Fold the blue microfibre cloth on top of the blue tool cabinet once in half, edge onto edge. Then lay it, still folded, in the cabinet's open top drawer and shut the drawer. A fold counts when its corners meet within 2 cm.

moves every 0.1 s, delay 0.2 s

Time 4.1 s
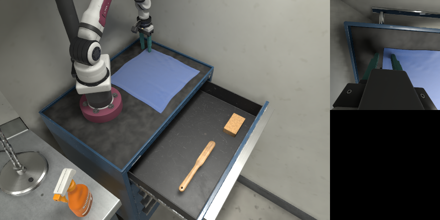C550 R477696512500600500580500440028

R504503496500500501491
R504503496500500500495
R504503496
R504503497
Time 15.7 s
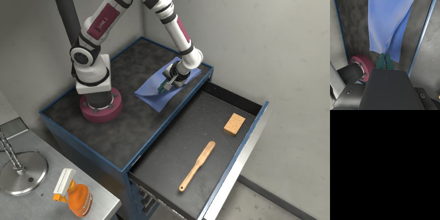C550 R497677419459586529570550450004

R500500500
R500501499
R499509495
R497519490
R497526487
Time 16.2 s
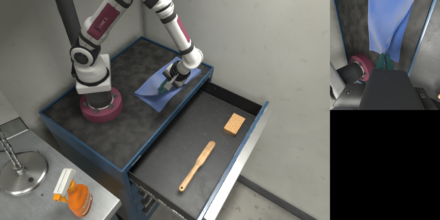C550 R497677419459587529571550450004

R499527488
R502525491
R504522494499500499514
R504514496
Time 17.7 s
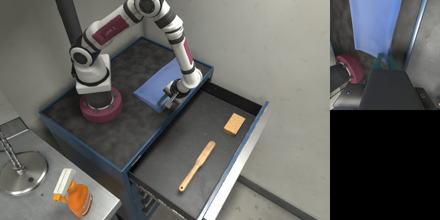C550 R499691413459587529570550449018

R512477516492517499500
R511484520492518499500
R511492525492518499500
R511497528493518499500
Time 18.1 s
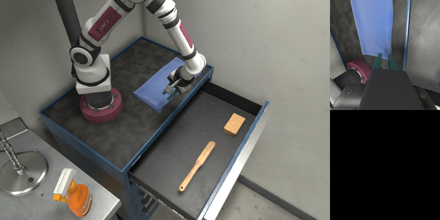C550 R504680416466590528560543433020

R511500529493518499500
R511501529493518499500
R512501530493518498500
R512500530493518498500
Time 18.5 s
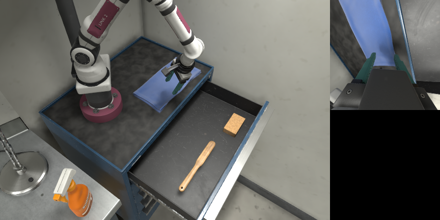C550 R508678427474593525541534415053

R511500530493519498500
R511501530493519498500
R511501530493518498500
R511501529493518498500
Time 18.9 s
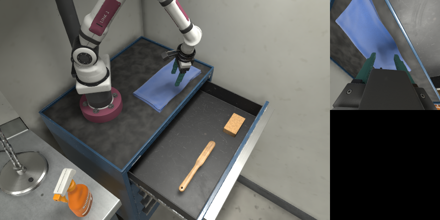C550 R513678439482596519519523404053

R511501529492518499500
R511501529493518499500
R511501530493518498500
R511501529493518498500
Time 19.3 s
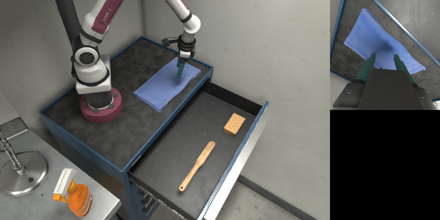C550 R517679451488599511493511401053

R512502529493518498500
R512505527493518498500
R514510526492518498500
R516513524493517498500
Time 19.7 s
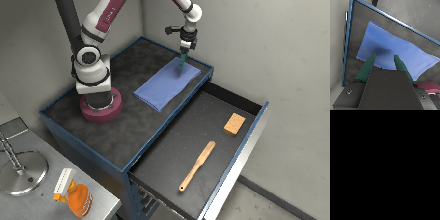C550 R522679463491600503468500405053

R516515521493516498500
R514514517494514498500
R509509511497509499500
hold
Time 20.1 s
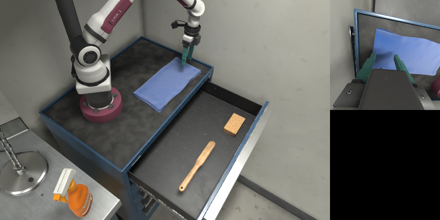C550 R528684473493600493446490416053

hold
hold
R503509500500502500500
R505517499500504500500
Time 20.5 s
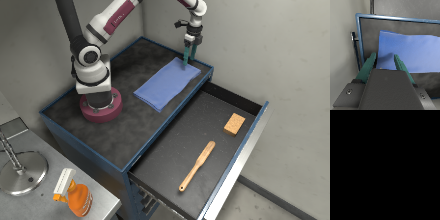C550 R530686476493599491440488421053

R504520499500504500500
R503517499500503499500
R502515500500502499500
R500512500501501500487
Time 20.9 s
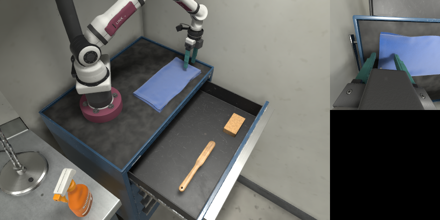C550 R531691475492599491436488424053

R498507498
R496504495500500500474
R494503493
R494502494499500500490
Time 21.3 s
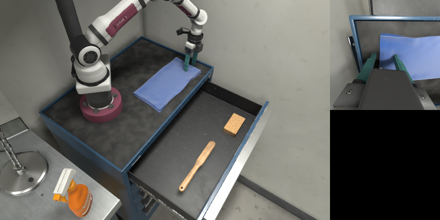C550 R532695475493599492435489425043

R494502494500500500490
R495502494500500500491
R494502493500500501492
R495502494500500500495
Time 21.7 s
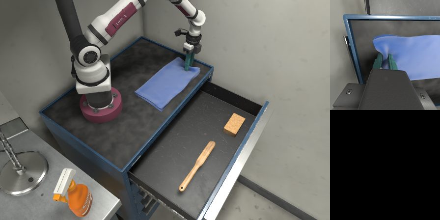C550 R530695473493599492435489425017

R496502496500500500495
hold
hold
hold
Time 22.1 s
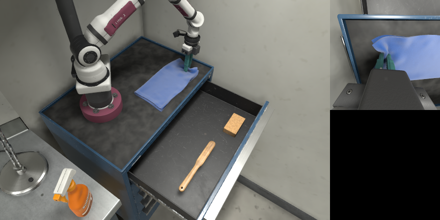C550 R528695471493599492435490425008

R497489497
R495474495
R495459493
R494450492
R494446490500499500500
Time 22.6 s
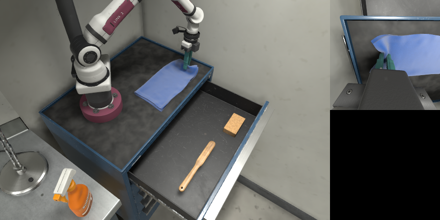C550 R527688470493599492435490425008

R494446488
R494446486501498500500
R495446484502497499500
R495447482502497499500
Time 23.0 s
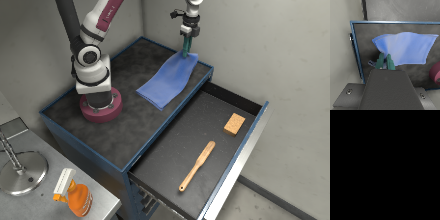C550 R524666466494600493436491424008

R495447481502497499500
R496448480502496498500
R496449478502496498500
R497451474502497499500
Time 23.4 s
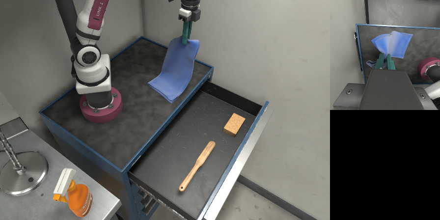C550 R523645458498600497439496421008

R498454469
R499458463500499500500
R499462459
R498468455
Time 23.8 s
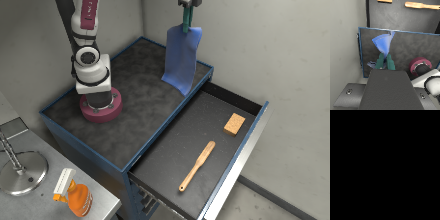C550 R522625447500600501442501419008

R497473452
R494480448
R491487446
R488494445
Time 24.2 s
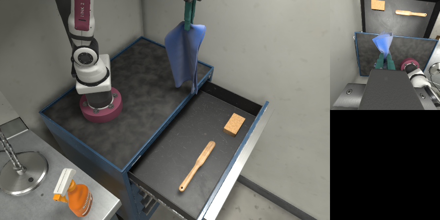C550 R521612428501600501442501418008

R487497445
R486499444
R486500444
R486500445
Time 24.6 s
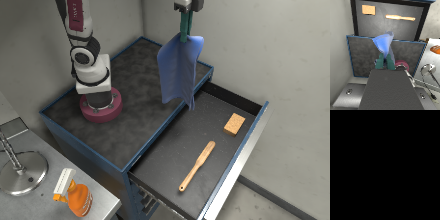C550 R516610406501600502442502418008

R486500445
R486503445
R486508446
R485519451
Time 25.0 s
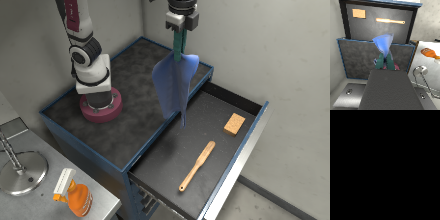C550 R511610384501600501442502418008

R485529457
R485538464
R487542471
R489537478
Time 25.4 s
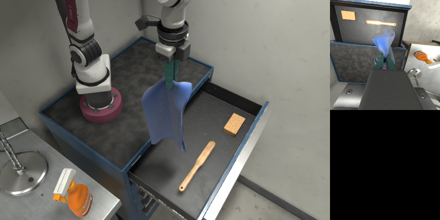C550 R505620365501600501442501418008

R492528484
R495516491
hold
hold
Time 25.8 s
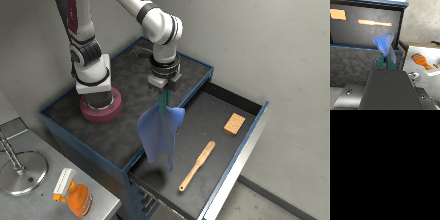C550 R501633356500600501442501418008

hold
hold
hold
hold
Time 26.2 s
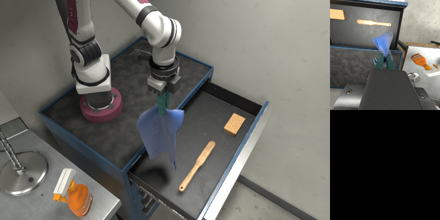C550 R501634356500600500442500418008

R497514502
R494529505
R493541509
R497545513
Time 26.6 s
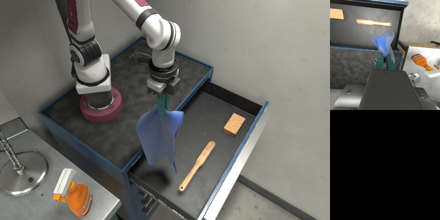C550 R500638357500600500442500418008

R508543521
R520537529
R529530533
R532527535
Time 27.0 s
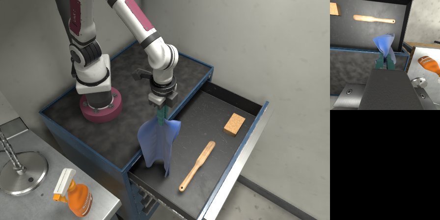C550 R501656363500600500442500418008

R533526535
R532528534
R531531534
R530533533
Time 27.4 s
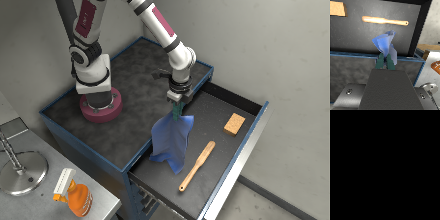C550 R514667377499600499442499418008

R526535532
R524538532
R522539532502500499500
R521540532502500501500
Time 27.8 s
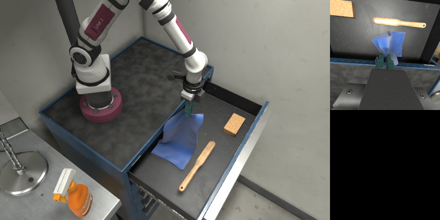C550 R525682391499600499442499419008

R519540532504500503500
R517540532505500505500
R514538533505499504500
R512535534504500503500
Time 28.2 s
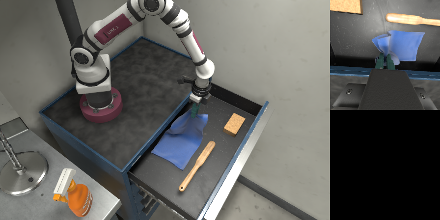C550 R533699404494600502442499419008

R509531535503500501500
R507528535
R511524527
R518521516
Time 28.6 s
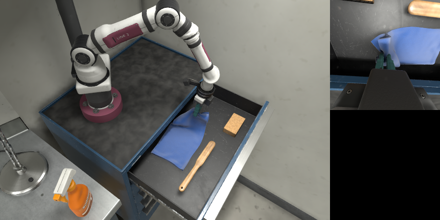C550 R537713418489599506442499418008

R524516505
R528511498
R528506495
R525504495
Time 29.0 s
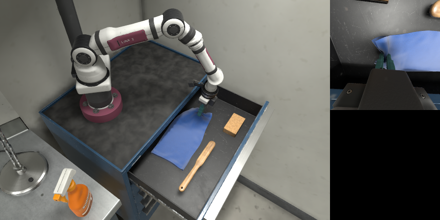C550 R545721423489599507442499418008

R515506500
R504509505500500499522
R498508507
R498504505
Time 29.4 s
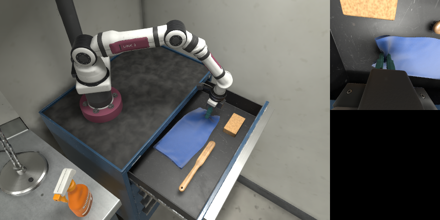C550 R552724423490599507442500418008

hold
hold
hold
hold
